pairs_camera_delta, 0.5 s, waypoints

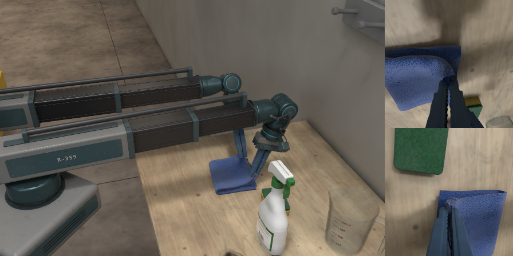R 196 141 1275, -28 85 45, -94 -16 -28, 4. L 166 86 1333, 20 97 16, 97 -22 10, 3. Camera 880, -1 -83 -56

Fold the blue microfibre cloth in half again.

R: position x=-9 y=-2 z=-5 rotation rx=+7.3 ry=-1.0 rz=+4.0 grip=-4 | L: position x=-9 y=-2 z=-3 rotation rx=-1.7 ry=+0.1 rz=-0.9 grip=-2
